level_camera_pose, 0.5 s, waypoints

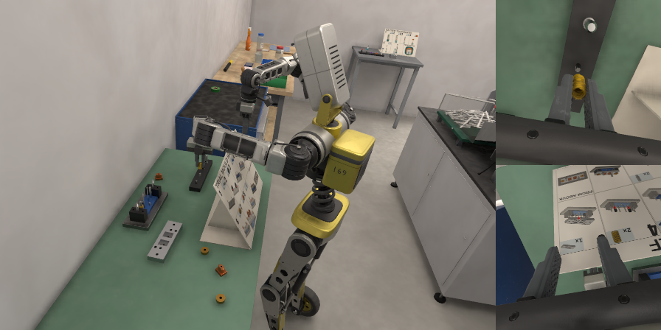R 49 608 1201, 0 100 0, -14 0 -99, 44. L -138 821 1223, 0 100 0, 99 0 -14, 15. Base. Camera 910, 5 55 83, 100 -9 0
R512652550500600500486500401044 L465705556500600500599500486015 B500500500

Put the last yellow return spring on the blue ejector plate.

L435696525500600500599500486000
